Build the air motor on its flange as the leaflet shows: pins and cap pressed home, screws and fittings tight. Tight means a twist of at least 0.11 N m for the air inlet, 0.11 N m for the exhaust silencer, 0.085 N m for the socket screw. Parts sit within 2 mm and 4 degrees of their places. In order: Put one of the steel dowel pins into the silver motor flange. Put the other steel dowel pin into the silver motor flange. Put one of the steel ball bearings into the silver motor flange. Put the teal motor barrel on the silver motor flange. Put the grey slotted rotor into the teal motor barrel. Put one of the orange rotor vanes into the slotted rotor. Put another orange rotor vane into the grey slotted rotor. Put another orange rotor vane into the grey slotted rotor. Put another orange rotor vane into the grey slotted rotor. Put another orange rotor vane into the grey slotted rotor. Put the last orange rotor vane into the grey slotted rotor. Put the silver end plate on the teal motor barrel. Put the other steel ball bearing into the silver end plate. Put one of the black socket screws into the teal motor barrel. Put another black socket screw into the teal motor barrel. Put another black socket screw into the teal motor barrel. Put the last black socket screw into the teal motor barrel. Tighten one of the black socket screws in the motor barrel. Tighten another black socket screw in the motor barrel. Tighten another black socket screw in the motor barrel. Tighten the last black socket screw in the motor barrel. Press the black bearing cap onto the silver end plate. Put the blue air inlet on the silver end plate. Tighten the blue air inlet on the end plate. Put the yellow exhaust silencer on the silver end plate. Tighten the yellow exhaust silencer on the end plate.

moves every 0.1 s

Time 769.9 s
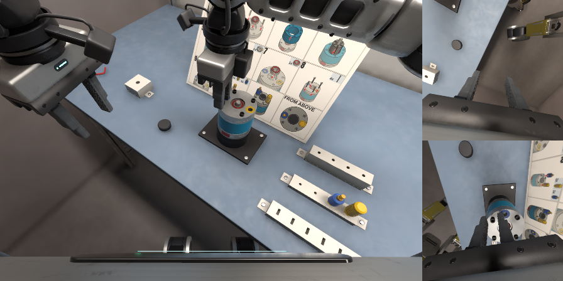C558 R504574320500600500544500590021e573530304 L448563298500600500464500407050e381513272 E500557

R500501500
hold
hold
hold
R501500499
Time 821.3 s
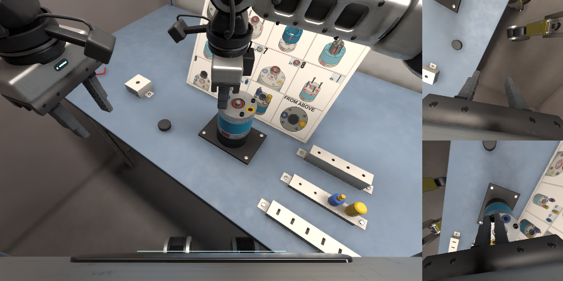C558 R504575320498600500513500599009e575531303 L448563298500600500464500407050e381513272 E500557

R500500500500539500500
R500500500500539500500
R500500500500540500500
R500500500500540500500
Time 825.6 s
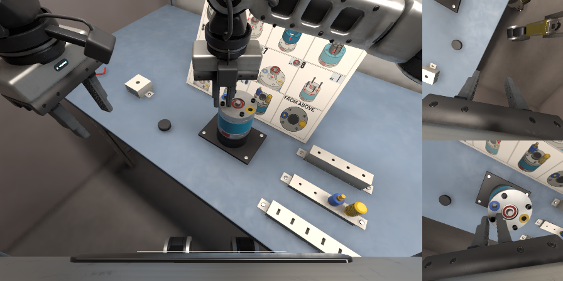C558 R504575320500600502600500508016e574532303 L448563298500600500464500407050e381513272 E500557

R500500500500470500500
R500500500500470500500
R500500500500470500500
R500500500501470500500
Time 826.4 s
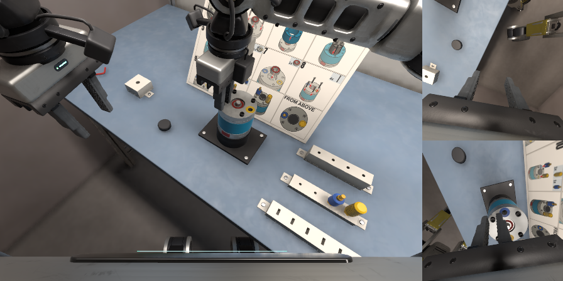C558 R504575320498600501553500585016e574531303 L448563298500600500464500407050e381513272 E500557

R501500500500470500500
R500500500500470500500
R499500500500469500500
R499500500500469500500
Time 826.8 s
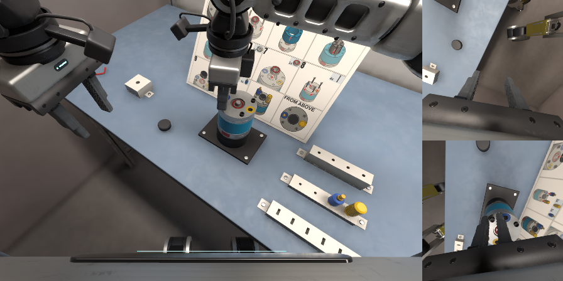C558 R504575320498600501509500600016e575531303 L448563298500600500464500407050e381513272 E500557

R500500500500470500500
R500500500500470500500
R500500500500470500500
R500500499500476500500
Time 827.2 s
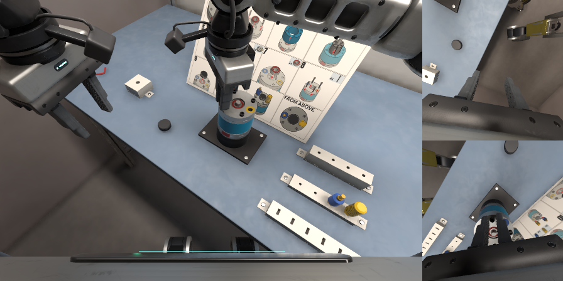C558 R504575320498600500465500594016e575530303 L448563298500600500464500407050e381513272 E500557

hold
R500500500500497499500
hold
R500500500
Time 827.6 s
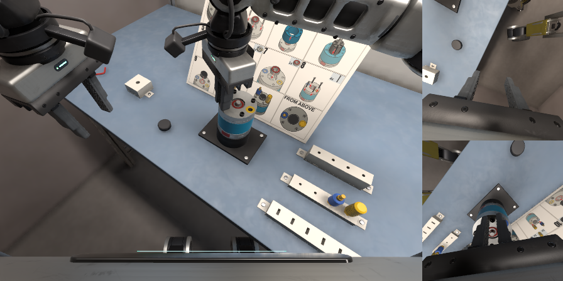C558 R504575320499600500460500592016e574530303 L448563298500600500464500407050e381513272 E500557

hold
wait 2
R500500500500501501496
hold
R500500500500500500497
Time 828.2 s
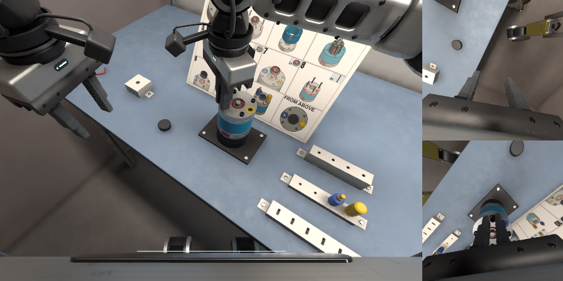C557 R508576324498600500462500592009e578531307 L451563303500600500463500407050e384514278 E500557

hold
R500500500500500500497
hold
hold
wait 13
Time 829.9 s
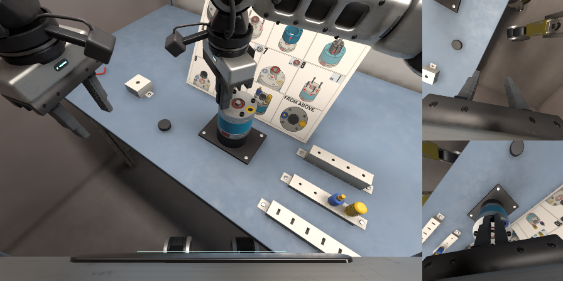C558 R504575320498600500460500592009e575530303 L448563298500600500464500407050e381513272 E500557

R500500500500509500500
R500500500500525500500
R500500500500535500500
R500500500500539500500
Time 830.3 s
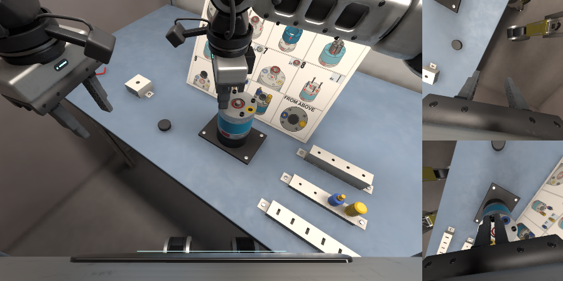C558 R504575320498600500498500600009e575531303 L448563298500600500464500407050e381513272 E500557

R500500500500539500500
R500500500500539500500
R500500500500539500500
R500500500500539500500
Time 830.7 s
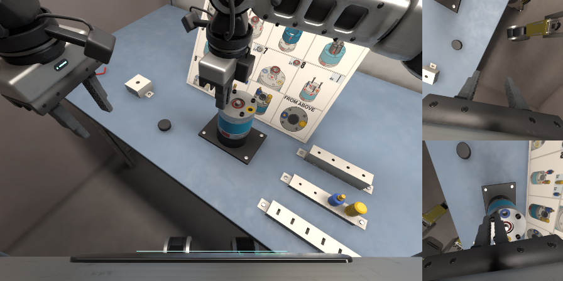C558 R504575320499600501555500584009e575531303 L448563298500600500464500407050e381513272 E500557

R500500500500539500500
R500500500500540500500
R500500500500540500500
R500500500500539501500
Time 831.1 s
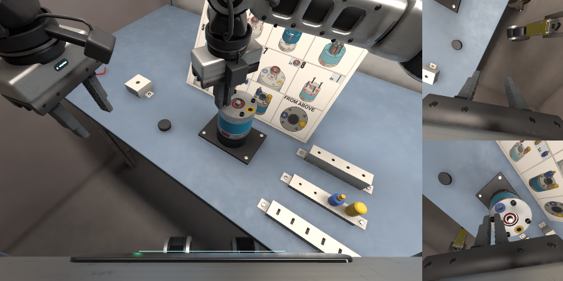C558 R504575320499600502593500538009e574532303 L448563298500600500464500407050e381513272 E500557

R500500500500539501500
R500500500500539500500
R500500500499539500500
R500500500500539500500
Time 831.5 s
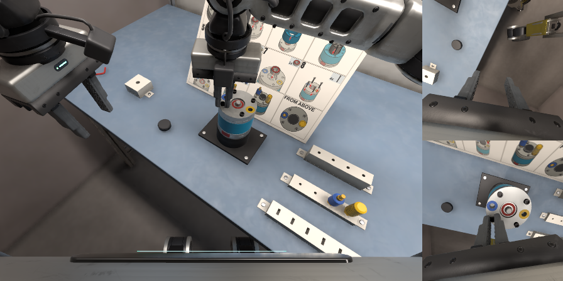C558 R504575320500600502598500479009e574533303 L448563298500600500464500407050e381513272 E500557

R500500500500540500500
R500500500500540500500
R500500500500539500500
R500500500500539500500
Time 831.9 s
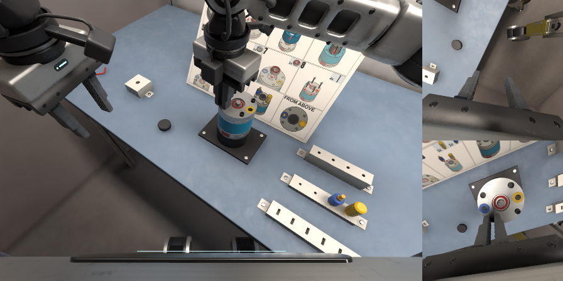C558 R504575320501600501569500428009e573533303 L448563298500600500464500407050e381513272 E500557

R500500500500539500500
R500500500500530500500
R500500500500515500500
hold
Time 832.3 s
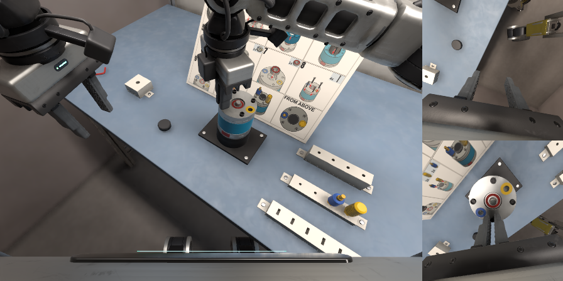C558 R504575320502600501539500408009e572534304 L448563298500600500464500407050e381513272 E500557

hold
R500500500500499500507
hold
hold
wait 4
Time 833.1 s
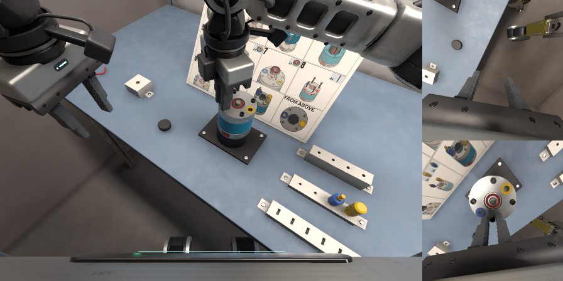C558 R504575320502600501540500408016e572534304 L448563298500600500464500407050e381513272 E500557

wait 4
R500500500500500500494
hold
R500500500500500500494
R500500500500500500497
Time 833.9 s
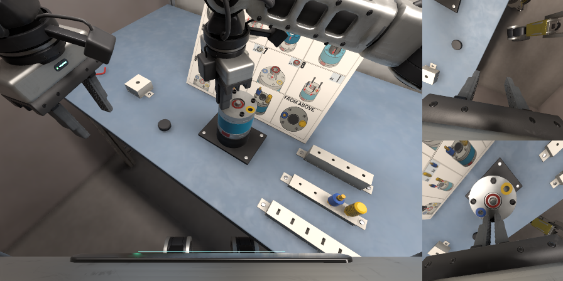C558 R504575320502600501540500408009e573534304 L448563298500600500464500407050e381513272 E500557

hold
R500500500500500500497
hold
R500500500500500500497
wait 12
R500500500500500500507
hold
hold
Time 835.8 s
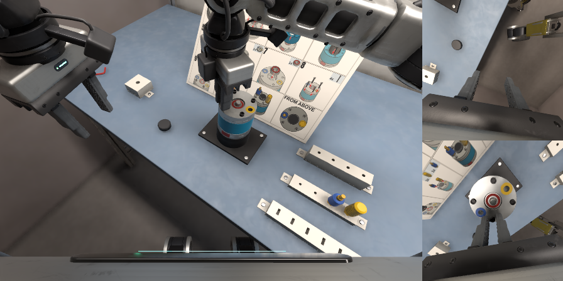C558 R504575320502600501540500408016e573534304 L448563298500600500464500407050e381513272 E500557

hold
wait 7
R500500500500493500500
R500500500500481500500
R500500500500472500500
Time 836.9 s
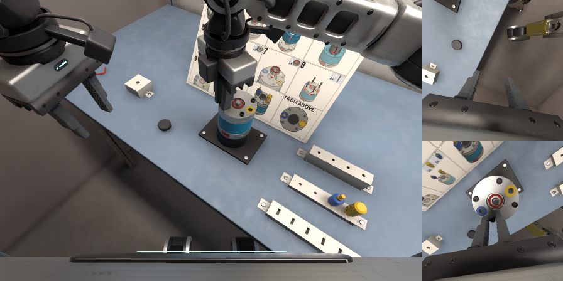C558 R504575320501600501557500418016e573534304 L448563298500600500464500407050e381513272 E500557

R500500500500470500500
R500500500499470499500
R500500500499469499500
R500500500500469500500
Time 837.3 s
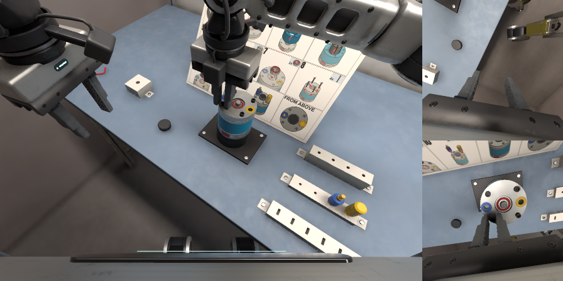C558 R504575320502600501588499452016e573533304 L448563298500600500464500407050e381513272 E500557

R500500500500470500500
R500500500500470500500
R500500500499470500500
R500500500499470500500
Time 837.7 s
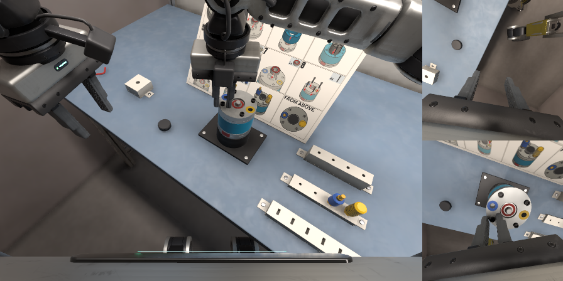C558 R504575320501600501600499496016e573532304 L448563298500600500464500407050e381513272 E500557

R500500500500469500500
R500500500500469500500
R500500500500470499500
R500500501500470499500
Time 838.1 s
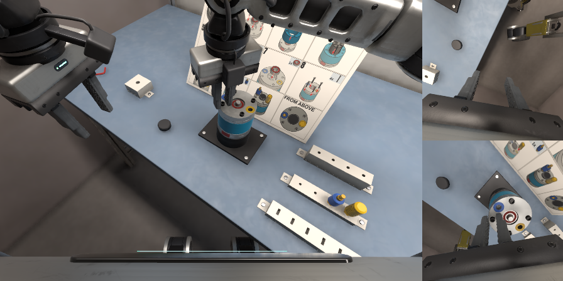C557 R508576324501600501592498540016e577532307 L451563303500600500463500407050e384514278 E500557

R500500501500469500500
R500500500499470500500
R500500499499470500500
R500500500500469500500
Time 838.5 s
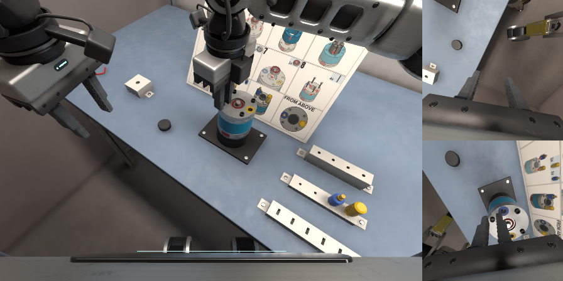C558 R504575320501600501563499578016e573531304 L448563298500600500464500407050e381513272 E500557

R500500500500469500500
R500500500500470500500
R500500500499470499500
R500500500499470499500
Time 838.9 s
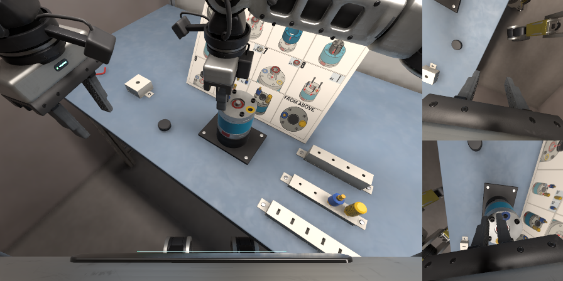C557 R508576324501600501522499597016e577531307 L451563303500600500463500407050e384514278 E500557

R500500500500470500500
R500500500500469500500
R500500500499469500500
R500500499499470500500
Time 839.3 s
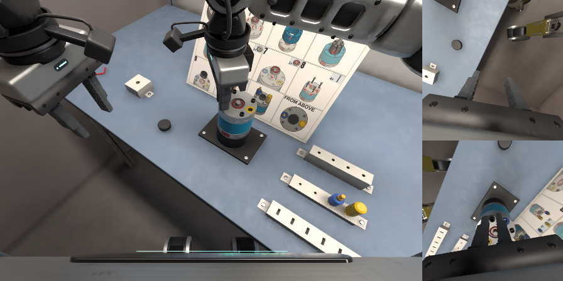C557 R508576324501600500476500597016e577531307 L451563303500600500463500407050e384514278 E500557

R500500499500477500500
R500500500500489500500
hold
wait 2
R499500500
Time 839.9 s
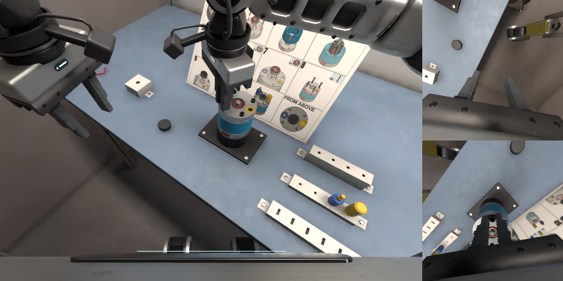C558 R504575320501600500460500592016e574530304 L448563298500600500464500407050e381513272 E500557

hold
hold
hold
R500500500500500500494
hold
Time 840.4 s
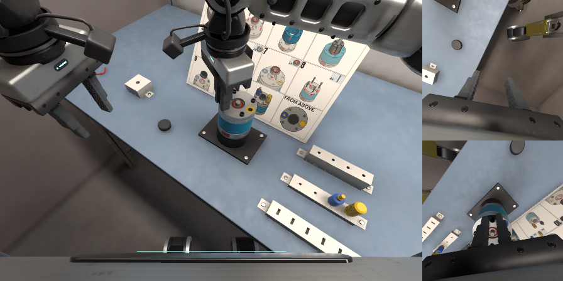C558 R504575320501600500460500592009e573530304 L448563298500600500464500407050e381513272 E500557

R500500500500500500497
hold
R500500500500500500497
R500500500500500500497
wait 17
R500500500500503500500
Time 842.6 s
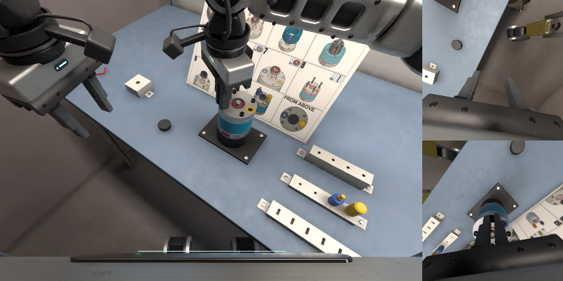C558 R504575320501600500461500592009e573530304 L448563298500600500464500407050e381513272 E500557

R500500500500509500500
R500500500501514500500
R500500500501516500500
R500500500500516500500
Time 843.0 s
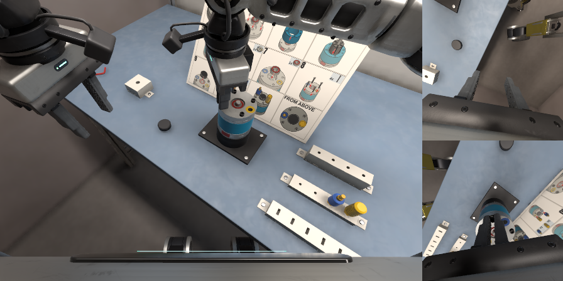C558 R504575320501600501481499598009e573530304 L448563298500600500464500407050e381513272 E500557

R500500500500515500500
R500500500500515500500
R500500500500515500500
R500500501500515500500
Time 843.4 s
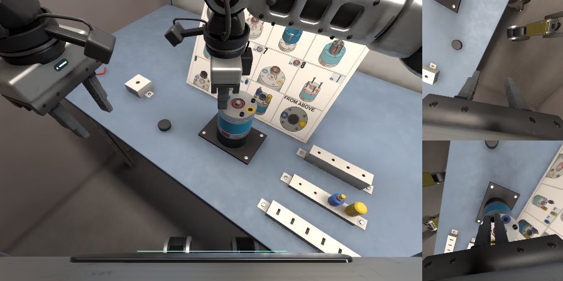C558 R504575320501600501504499600009e573530304 L448563298500600500464500407050e381513272 E500557

R500500501500515500500
R500500501501515500500
R500500500501515501500
R500500500500515501500
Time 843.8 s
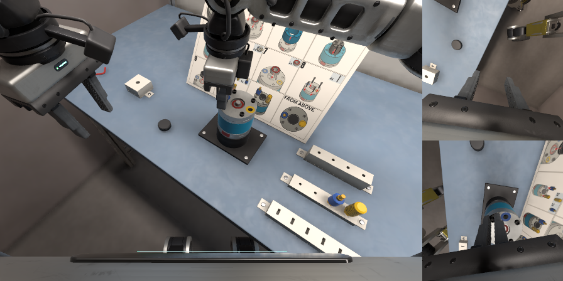C558 R504575320501600501527499596009e573530304 L448563298500600500464500407050e381513272 E500557

R500500500500515500500
R500500500500515500500
R500500500500515500500
R500500500500515500500
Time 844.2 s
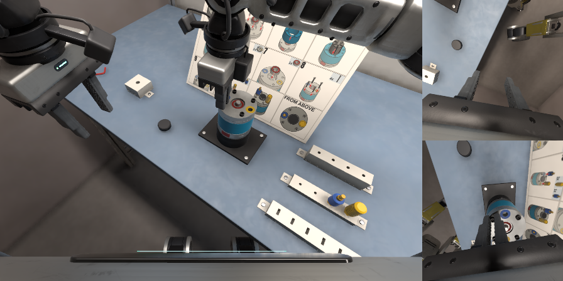C558 R504575320501600501548499588009e573531304 L448563298500600500464500407050e381513272 E500557

R500500500501515500500
R500500500501511500500
R500500500500505500500
hold
